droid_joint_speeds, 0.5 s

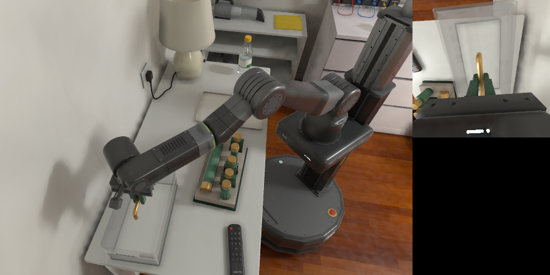R joints 0 70 24 0 87 -49, 803 -73 165, -1 -1 -100, 74 -67 0, 11. Torso joints 445. Base. Camera 865 370 945, -36 -52 -77, -83 56 1

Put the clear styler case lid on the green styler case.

[0.00, -0.24, 0.16, 0.00, 0.07, 0.00, 1.00, 0.000, 0.000, 0.000, 0.000]
